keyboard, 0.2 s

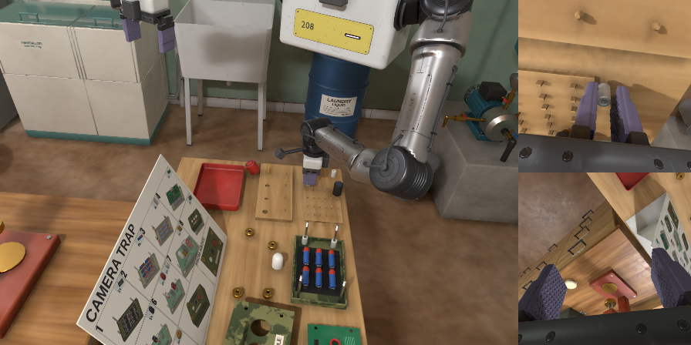R -233 331 872, 0 100 0, 84 0 -55, 94. L 190 774 939, 0 100 0, 13 0 99, 18. Base. Camera 803, 3 63 78, 100 -4 0

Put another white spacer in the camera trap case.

L> x10
